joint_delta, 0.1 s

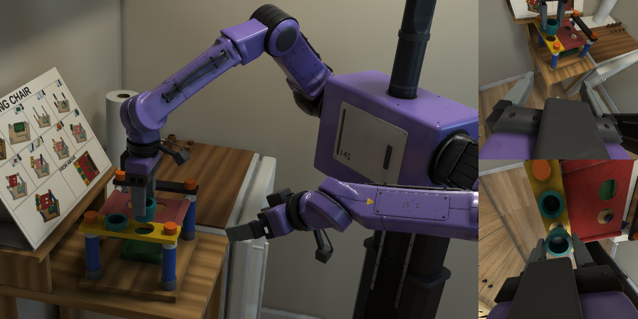R joints 138 -12 -5 80 33 -70 61, 582 -197 1086, -1 -1 -100, -70 -72 1, 52. L joints 119 57 60 120 -39 -33 -31, 474 46 1139, 20 -79 -57, -97 -24 0, 94. Torso joints 834. Base. Camera 1059 785 1735, -53 -72 -44, -82 56 7

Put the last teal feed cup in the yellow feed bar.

R481498500498496523493490 B500500500
